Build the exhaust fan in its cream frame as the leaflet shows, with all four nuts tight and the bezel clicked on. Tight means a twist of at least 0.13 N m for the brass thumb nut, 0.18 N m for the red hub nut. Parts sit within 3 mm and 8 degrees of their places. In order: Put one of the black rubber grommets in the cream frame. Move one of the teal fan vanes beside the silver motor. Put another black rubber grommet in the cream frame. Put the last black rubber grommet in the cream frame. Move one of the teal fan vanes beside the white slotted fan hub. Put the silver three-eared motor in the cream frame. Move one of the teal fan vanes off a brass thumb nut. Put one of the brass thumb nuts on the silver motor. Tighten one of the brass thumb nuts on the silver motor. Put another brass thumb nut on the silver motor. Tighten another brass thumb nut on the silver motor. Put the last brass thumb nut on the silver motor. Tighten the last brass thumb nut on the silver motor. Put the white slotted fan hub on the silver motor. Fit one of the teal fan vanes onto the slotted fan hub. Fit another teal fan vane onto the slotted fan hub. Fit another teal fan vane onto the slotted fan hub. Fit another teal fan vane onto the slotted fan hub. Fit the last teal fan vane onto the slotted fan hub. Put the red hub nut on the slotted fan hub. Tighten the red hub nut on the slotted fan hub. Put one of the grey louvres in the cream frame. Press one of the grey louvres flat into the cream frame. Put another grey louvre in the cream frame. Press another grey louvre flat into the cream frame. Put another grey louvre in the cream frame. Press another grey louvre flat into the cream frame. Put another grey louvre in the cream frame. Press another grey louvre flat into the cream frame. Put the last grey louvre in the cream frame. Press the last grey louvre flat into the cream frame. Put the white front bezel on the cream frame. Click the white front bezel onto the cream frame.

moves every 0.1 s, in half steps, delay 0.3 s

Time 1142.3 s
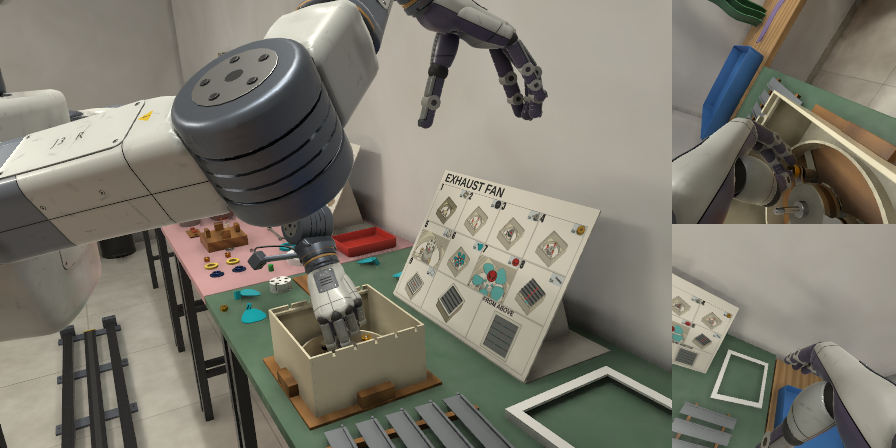C518 R539525422500600500598500519096t515488623i521606624m504606625r487607622l472604602e489517348 L493623465523597501486502599000t513457622i525441625m505449623r490457556l478459551e442534547

L494506500495462512500t500504500i500496500m500496500
L496506499492448517500t501508501i500493500m500491501r500501501l500500501
L496506499490440517500t502513502i499493500m501488502r500500503
L496506499490434517500t504516504i499498500m501486503r500501503l501502505
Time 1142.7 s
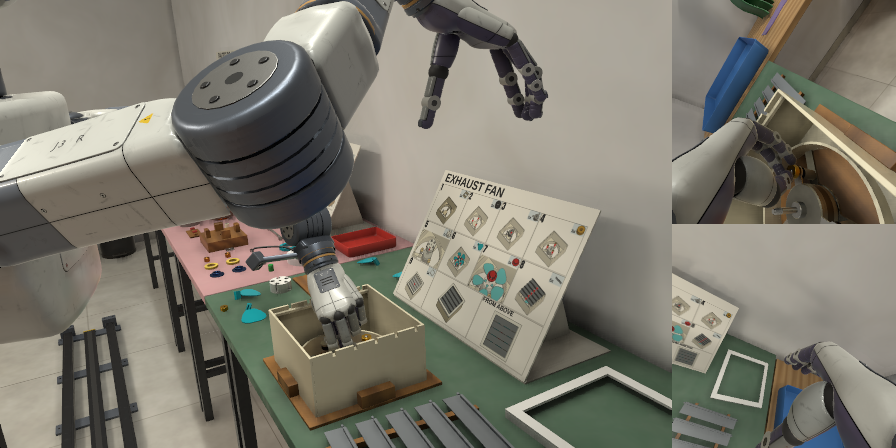C518 R539525422500600500598500519096t515488623i521606624m504606625r487607622l472604602e489517348 L493623465520598502476503597000t512457621i525439625m505448623r490458556l478459551e442534547

L496508501493424512500t506517504m501493502r500501507l500501503
L502504501494412508500t503509502m500499501l501503504
L504502501497400503500t500500501i500501500l501502503
L504500499500390500500t499496500r500500502l501501503e514580459
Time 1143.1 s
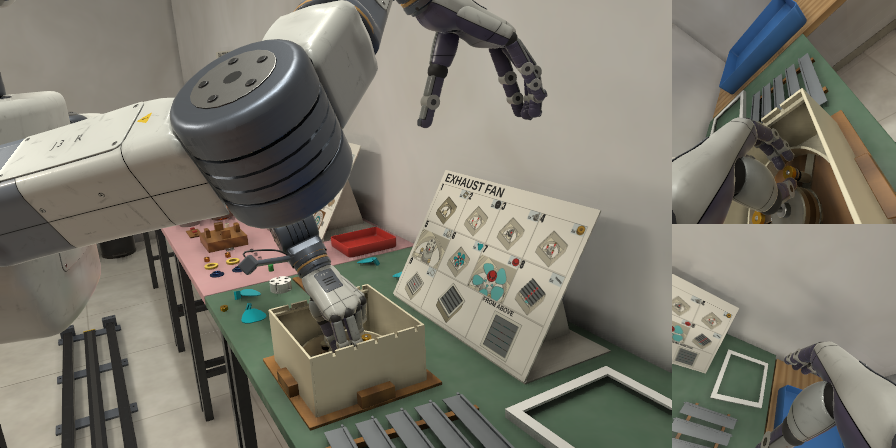C518 R539525421500600500598500519096t515488623i521606624m504606625r487607622l472604602e489517349 L492624465509600502440504580022t514470624i524433625m506435625r490459559l479460554e437543550

L503500497504384499500r500500502
L503498495508382498500e557570417
L503502495512384497500l500499501
L503500495515390496500e562564387
